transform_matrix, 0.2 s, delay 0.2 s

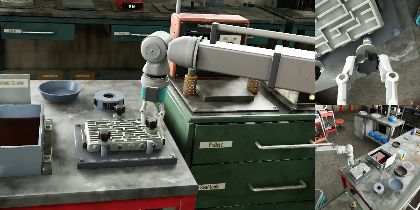R 232 -758 94, 0 0 -100, -37 93 0, 29. Camera 1067 -254 549, -79 -47 -39, -53 84 8
matrix: -0.928 -0.374 -0.003 0.232 -0.374 0.928 -0.003 -0.758 0.003 -0.002 -1.000 0.094; gripper: 0.029

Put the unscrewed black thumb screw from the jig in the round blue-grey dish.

matrix: -0.927 -0.376 -0.002 0.232 -0.376 0.927 -0.003 -0.758 0.003 -0.002 -1.000 0.108; gripper: 0.019
